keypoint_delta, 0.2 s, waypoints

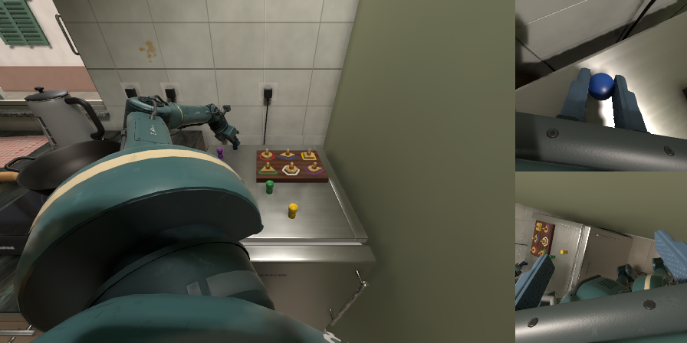R 255 -111 -213, 37 74 56, 44 40 -81, 110. L -104 431 773, 35 81 46, 79 0 -61, 25. Base. Head 60 38. Camera 469, 0 62 79, 100 0 0

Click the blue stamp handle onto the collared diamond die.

L508484496480500515520500485 B500500500
